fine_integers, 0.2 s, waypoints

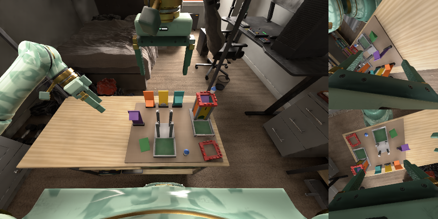R 412 1 404, 0 0 -100, 0 100 0, 110. L 425 268 235, -13 -47 -87, 74 54 -40, 110. Base. Head 0 53. Camera 134 0 586, 60 0 -80, 0 -100 0
41249,113,40364,2,31383,-60,11000,42548,26825,23509,12532,26843,-7631,11000,0,0,0,-9,9245

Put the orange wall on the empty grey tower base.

41217,73,40277,1,31378,-38,11000,45543,20822,24509,16989,24699,-5880,11000,30,60,8,11,9240
